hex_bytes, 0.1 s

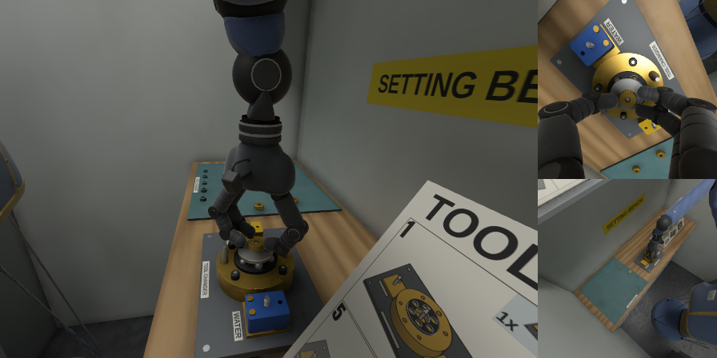R -8 254 342, 0 100 1, -88 0 47, 26, tips 0 -25 158, 15 24 161, -15 23 160. Camera 328, 2 37 93, 100 -5 0

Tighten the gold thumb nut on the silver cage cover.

8008008007FA7F95B7D28800800800800800800800800800
